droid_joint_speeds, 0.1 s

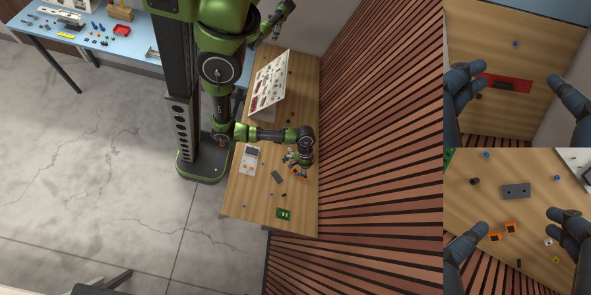R joints -2 2 108 -29 -81 -135, 516 -257 204, 0 0 -100, -71 71 0, 68, tips 0 -43 145, 12 42 147, -12 42 147. L joints 61 20 83 -24 -71 -143, 322 736 207, 0 0 -100, -11 99 0, 72, tips 0 45 145, 12 -44 147, -12 -44 147. Torso joints 803. Base. Camera 133 -630 1069, 1 41 -91, 97 21 11

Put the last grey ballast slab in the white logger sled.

[0.00, 0.02, 0.01, 0.00, -0.02, -0.01, 0.45, 0.000, 0.000, 0.000, 0.000, 0.000, 0.000, 0.000, 0.000, 0.000, -0.01, 0.01, 0.00, 0.00, -0.01, 0.00, 0.44, 0.000, 0.000, 0.000, 0.000, 0.000, 0.000, 0.000, 0.000, 0.000, -0.077, 0.000, 0.000, 0.00]
